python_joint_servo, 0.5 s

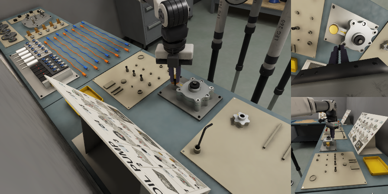R joints 46 96 -85 123 -82 91 -147, 623 114 99, 0 0 -100, -71 70 0, 9. Torso joints 576. Base. Camera 923 521 527, -28 -65 -71, -85 51 -13
arm.servo_j([0.799, 1.674, -1.479, 2.154, -1.431, 1.588, -2.574])
arm.gripper.move(0.009)
torso.move(0.576)
base.move(0.000, 0.000, 0.000)

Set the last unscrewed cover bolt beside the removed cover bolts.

arm.servo_j([0.887, 1.683, -1.493, 2.152, -1.438, 1.572, -2.346])
arm.gripper.move(0.006)
